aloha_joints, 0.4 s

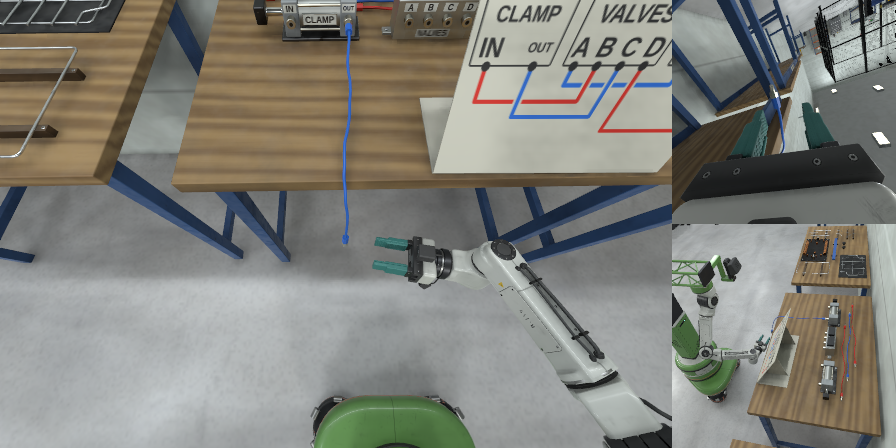R joints 103 40 -124 102 129 -60 -90, 638 94 702, 17 99 -1, -96 17 22, 50. Torso joints 359. Base. Head 0 69. Camera 498 195 1254, 36 0 -93, 0 -100 0
[1.800, 0.693, -2.161, 1.780, 2.243, -1.040, -1.566, 0.53, 0.359, 0.000, 0.000, 0.000, 0.000, 1.201]

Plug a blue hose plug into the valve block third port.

[1.771, 0.634, -2.164, 1.803, 2.172, -0.925, -1.557, 0.47, 0.359, 0.000, 0.000, 0.000, 0.000, 1.201]
